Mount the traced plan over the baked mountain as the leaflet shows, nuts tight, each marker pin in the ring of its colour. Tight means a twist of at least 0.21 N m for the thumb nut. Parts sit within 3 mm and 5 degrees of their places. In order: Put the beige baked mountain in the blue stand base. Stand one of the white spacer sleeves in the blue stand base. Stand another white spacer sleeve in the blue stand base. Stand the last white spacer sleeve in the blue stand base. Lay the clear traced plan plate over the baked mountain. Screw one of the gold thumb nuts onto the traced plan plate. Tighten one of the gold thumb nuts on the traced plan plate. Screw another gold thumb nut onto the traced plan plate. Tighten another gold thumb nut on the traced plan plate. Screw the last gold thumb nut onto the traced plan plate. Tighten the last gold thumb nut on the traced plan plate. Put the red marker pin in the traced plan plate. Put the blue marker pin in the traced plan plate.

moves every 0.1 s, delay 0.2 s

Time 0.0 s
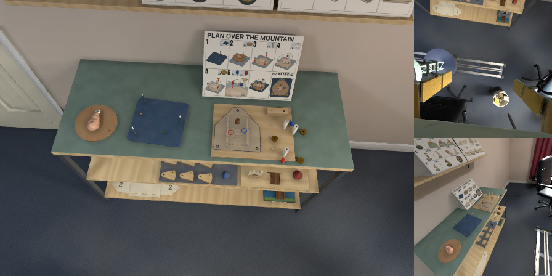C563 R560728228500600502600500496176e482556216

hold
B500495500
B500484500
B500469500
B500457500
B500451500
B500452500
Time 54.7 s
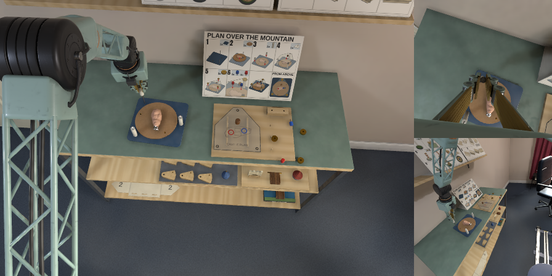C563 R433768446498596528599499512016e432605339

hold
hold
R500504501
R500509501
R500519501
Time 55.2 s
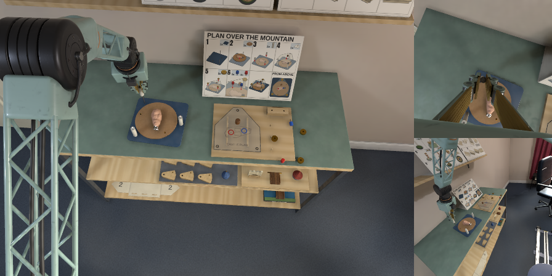C563 R433769446498596528599499512016e432605339

R500525500
R500528500
R500526499
R500518499
R500510499
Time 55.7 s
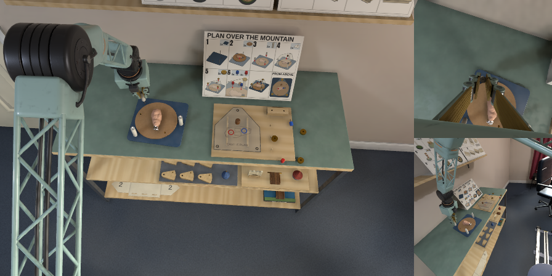C563 R433781446498596528599499512016e432614344

R500504499
R500504499
hold
hold
R500500499500500500526
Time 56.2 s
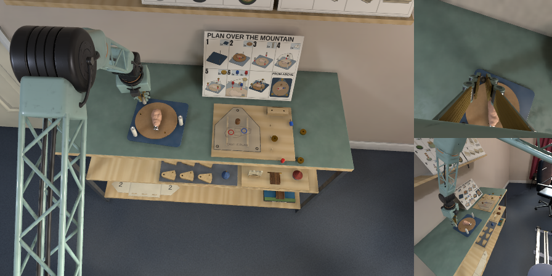C563 R433785446498596528599499512016e432615345

hold
hold
hold
hold
hold
R500499500
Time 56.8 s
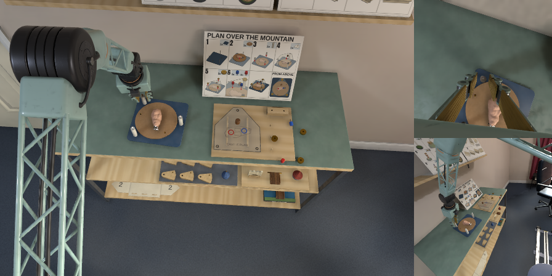C563 R433785446498596528599499512042e432615345

R500494499
R501487496
R505475492499498500500
R512468490499495499500
R528475489498490498500
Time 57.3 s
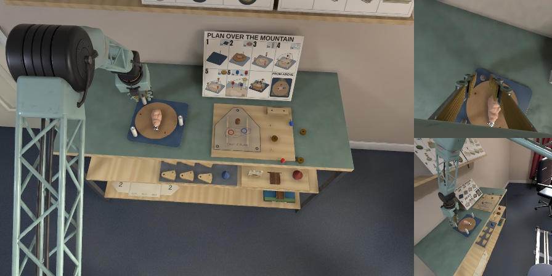C563 R434779444497596528599499513042e433610342

R543490488497485498500
R550500489496482498500
R550500489496481498500
R548501489497482497500
R549502489497482497500
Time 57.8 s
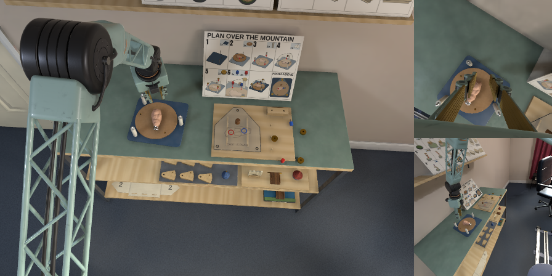C563 R455772438494597523591496541042e448606338

R549501488497482497500
R549501487497483497500
R548501489497483497500
R547500490497482496500
R548499490497482496500
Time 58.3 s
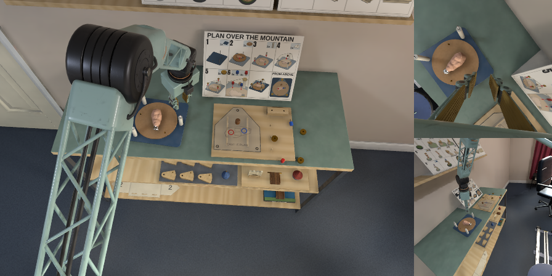C563 R481773431492598516572495570042e465609336

R548499490497483496500
R549500490497483496500
R549500489497482496500
R548499489497482496500
R547499490497483496500
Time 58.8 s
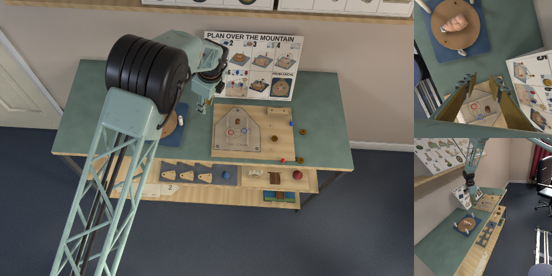C563 R507773425493599508543496590042e480614334

R547501490497483496500
R546502488497482496500
R541506489498484497500
R534511491498488497500
R520514495499493497500
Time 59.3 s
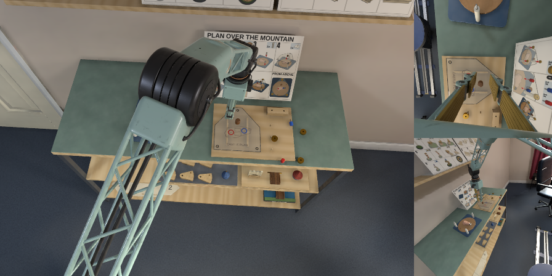C563 R532774418496600501510499599042e493621332

R507512498
R501508500
R500506500
R499503500
hold
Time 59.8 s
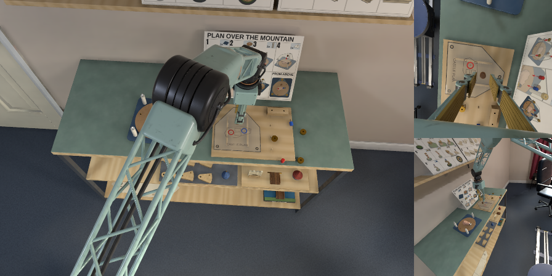C563 R537779417498600500504500600042e496625333

hold
hold
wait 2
R499500500
hold
hold
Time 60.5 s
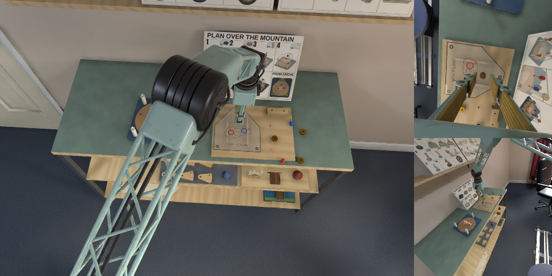C563 R537779417498600500504500600042e496625333

hold
R501504500
R501508500
R501515499
R500518499
R500515500
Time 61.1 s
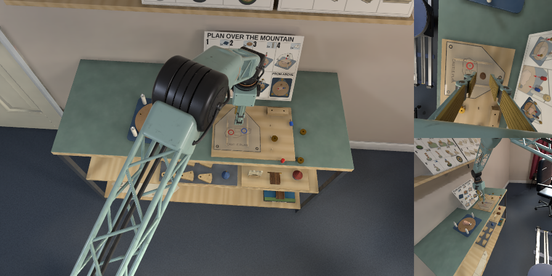C563 R537782417498600500504500600042e496627334

R500509500500500500500
R501504500
R501503500
hold
hold
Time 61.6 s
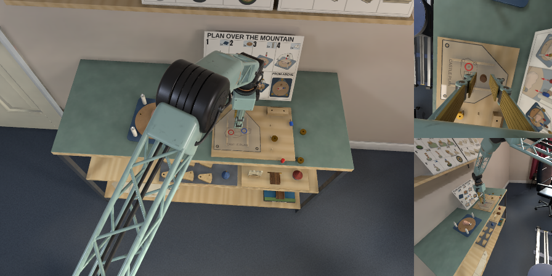C563 R537788416498600500504500600042e497631335

hold
hold
R500500500500500500468
hold
hold
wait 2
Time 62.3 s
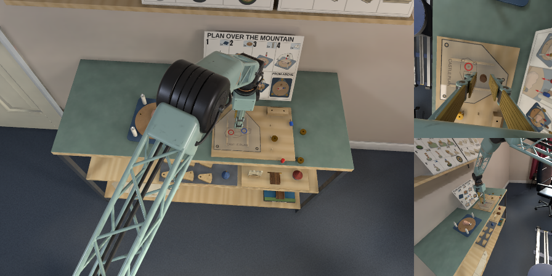C563 R537788416498600500504500600029e497631335

hold
R500496500
R500490500
R497481500500502500500
R491474500500506500500
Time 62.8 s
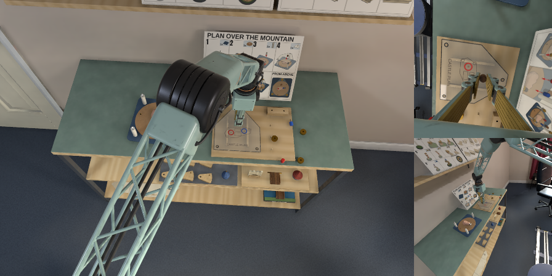C563 R537787417498600500504500600020e497629335

R485471501499511500500
R481473501499514500500
R477479500499516501500
R475481500499518501500
R475482501499518501500
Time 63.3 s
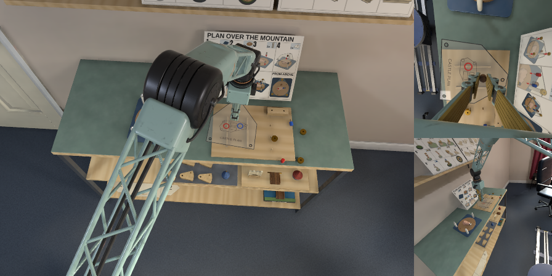C563 R530774417499600502523499597020e490617332

R474485502498517501500
R472489502499517501500
R471491502499517501500
R470492501499517501500
R469496501499517501500
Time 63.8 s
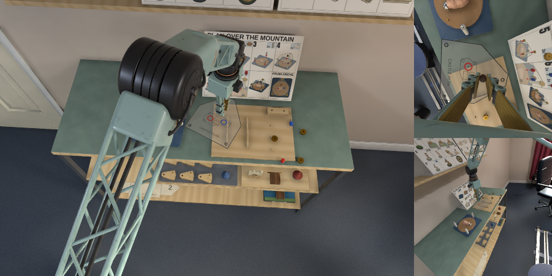C563 R516766419499600502555499584020e481609331

R469497501499517501500
R469497501500517501500
R469499501499517501500
R468499502499517501500
R468499502499517501500
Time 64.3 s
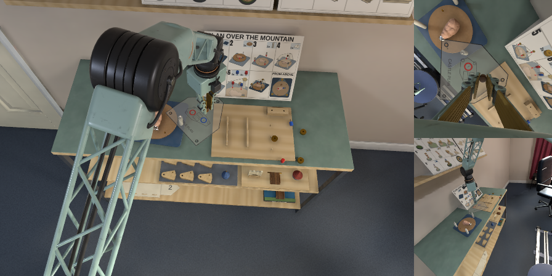C563 R498764420499600502581499558020e470605332

R468498501500517501500
R469498501500517501500
R469499500500517501500
R469500501499517501500
R468500501499517501500
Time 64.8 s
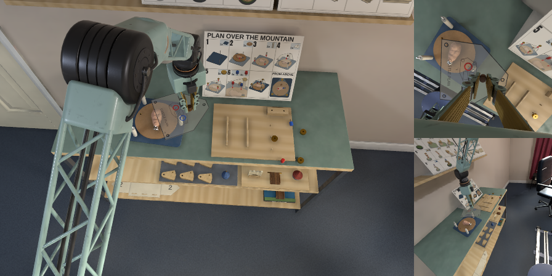C563 R483764421500600502595499531020e460602332

R468500501499517501500
R468498501500517501500
R471502501500516501500
R475511501500513501500
R483516501500509501500
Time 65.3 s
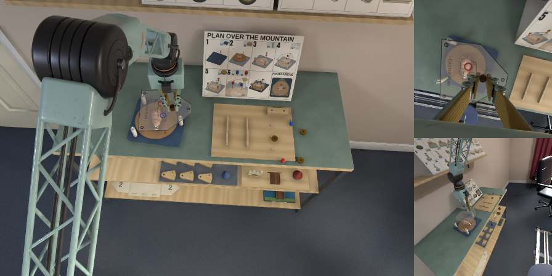C563 R466764422501600502600499498020e450600334

R493513500
R499508500
R501505500
R500503500
R500501500
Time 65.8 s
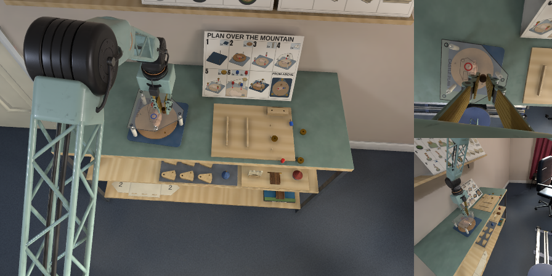C563 R461770422501600502599500487020e448604337

R500501500
hold
hold
hold
R500500499
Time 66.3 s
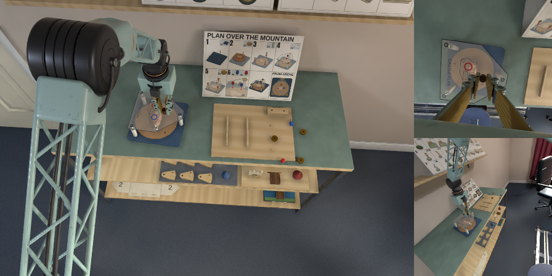C563 R461771422501600502599500487020e448604337

R500502499
R500504500
R500506500
R500506500
R500506500
R500505501
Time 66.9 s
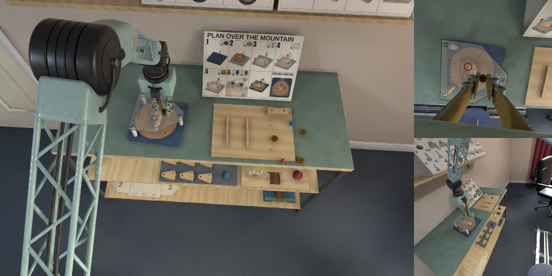C563 R461774422501600502599500487020e448606338

R500505500
R500504500
R500503500
R500502500
hold
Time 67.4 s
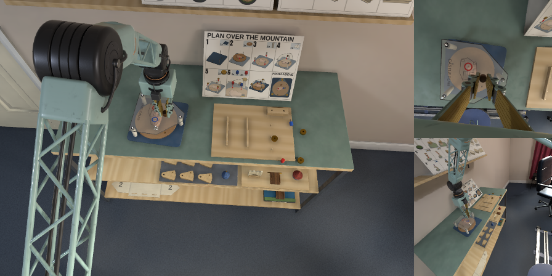C563 R461777422500600502599500487020e448608339

hold
R500501500500500500523
hold
hold
hold
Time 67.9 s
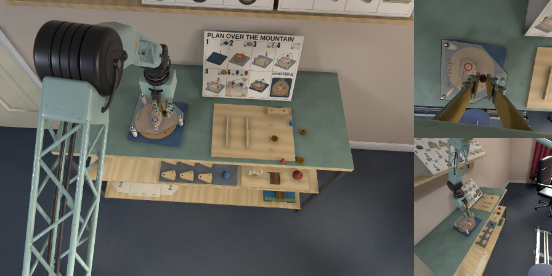C563 R461777422500600502599500487026e448608339

hold
hold
R499497500
R499492500
R504485499500499500500
R514480497500496500500
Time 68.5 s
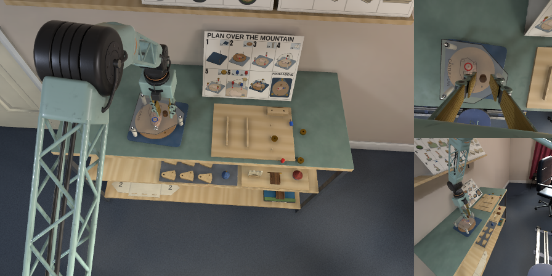C563 R461776422500600502599500487044e448607338

R526482495500492500500
R539489492499487500500
R549497490499484501500
R552501490500484501500
R551501490500484500500
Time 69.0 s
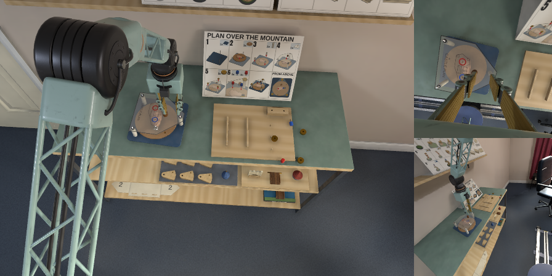C563 R477768419500600502600500506044e458602334

R549500491500484499500
R549500492500484499500
R550500492500484499500
R550501492500484498500
R550501492500484498500
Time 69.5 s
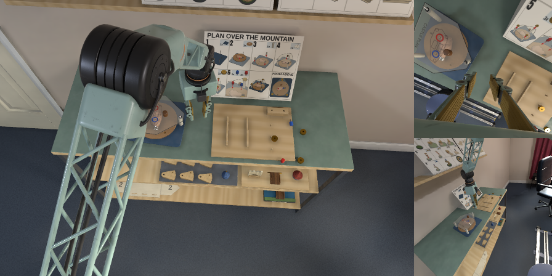C563 R501768414498600502594501534044e475605330

R550501491500484499500
R551501491500484499500
R551499491500484498500
R549499492501484498500
R549502491501484499500
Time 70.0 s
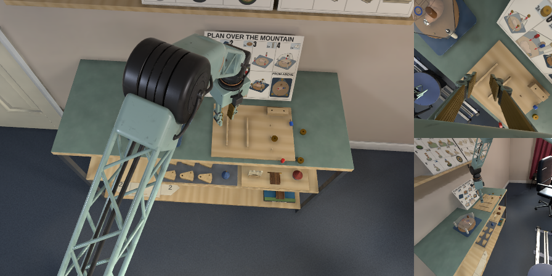C563 R531768409498600501577501564044e492610326

R550502490500484499500
R550502491500484499500
R549506492501484498500
R548513491501484498500
R546519490500484498500
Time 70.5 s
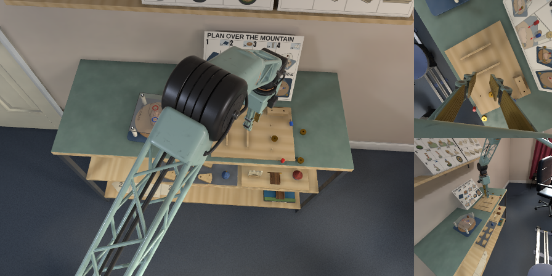C563 R555769404497600501556501583044e507618322

R540523491500485499500
R532528494501488499500
R522526496501492498500
R509518499
R501509501
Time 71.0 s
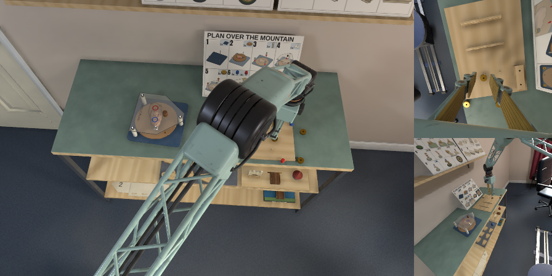C563 R577782398496600500530501595044e521633321

R499505500
R499504500
hold
hold
hold
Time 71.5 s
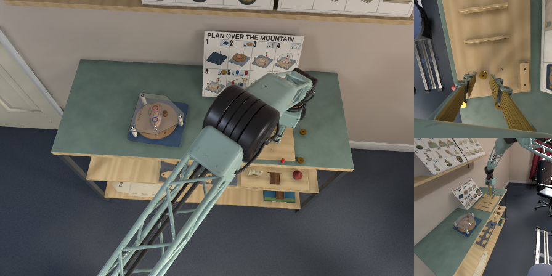C563 R577785398498600500530500595044e521634322

R500504500
R501508500
R501513500
R500515500
R500513500
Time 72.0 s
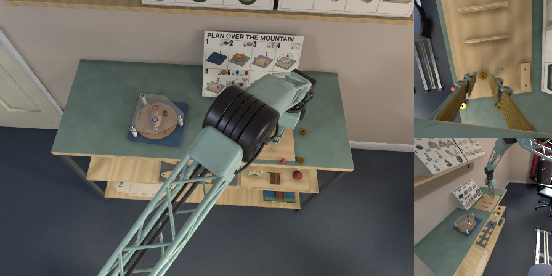C563 R577788398498600500530500595044e521636323

R500508500
R500504500
R500503501
hold
hold
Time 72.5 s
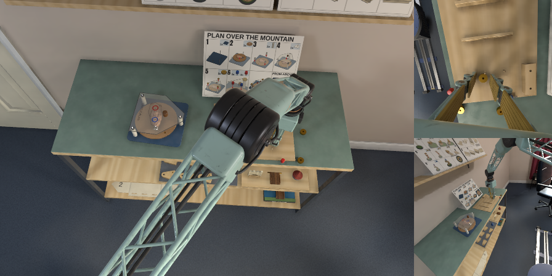C563 R577793398498600500530500595044e522639323

hold
R500500500500500500473
hold
hold
hold
hold
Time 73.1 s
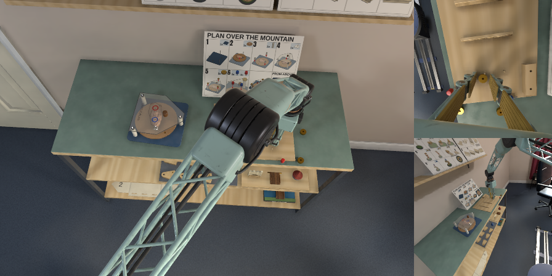C563 R577793399498600500530500595029e522639323

hold
R500499500
R500494500
R498487500500499500500
R488480502500496500500
R476479504500492500500
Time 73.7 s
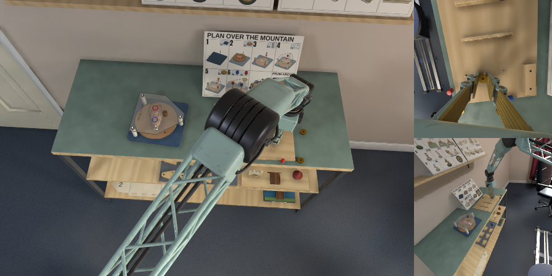C563 R577790399498600501530500596025e521637323

R463482507499488500500
R454489508499485500500
R451493509499483501500
R451492510499483501500
R451491511499483501500
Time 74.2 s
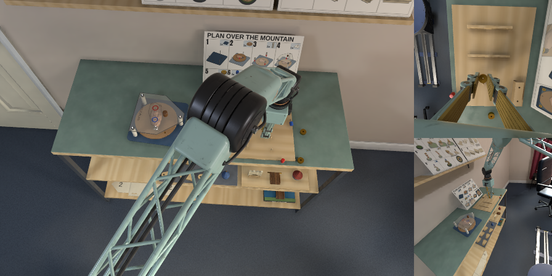C563 R559783401499600501509499600025e508624325

R450492510499483501500
R450492509499483502500
R449492510499484502500
R449491510499484502500
R450491508499483501500
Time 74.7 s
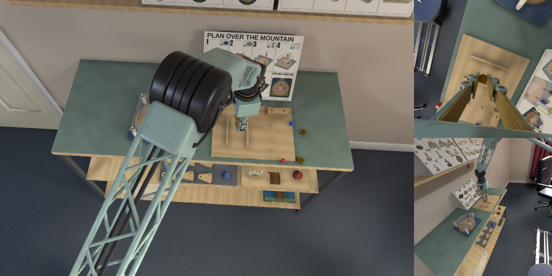C563 R532779405499600500477500597025e492615329

R451492508500483501500
R451491509500483501500
R451491510499483502500
R451490510499483502500
R450490509500484501500
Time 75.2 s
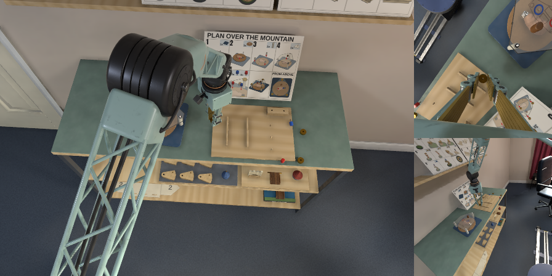C563 R505774409500600500447500584025e474608332

R449491509500484501500
R454495509500485501500
R462500509499487502500
R478504505500492502500
R493507502
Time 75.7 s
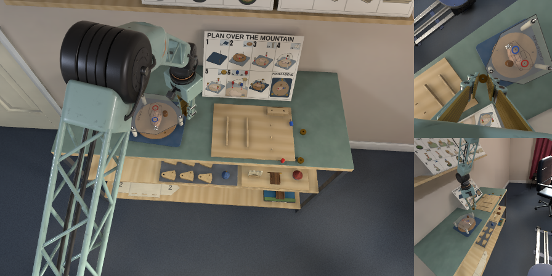C563 R479770413500600499424501565025e458604335

R501506501
R501504501
R500503500
hold
R500502500
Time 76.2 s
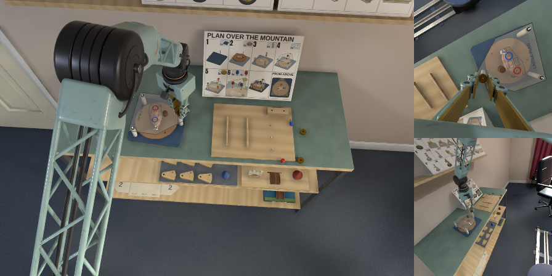C563 R475773414499600499421500561025e458606336

hold
hold
hold
hold
R499502500
R499504500
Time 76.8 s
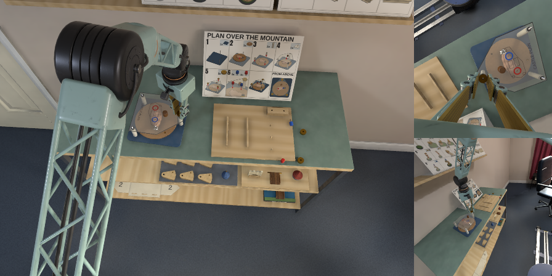C563 R475773414499600499421500561025e458606336

R500506500500500499500
R500505499
R500505500
R500505500
hold
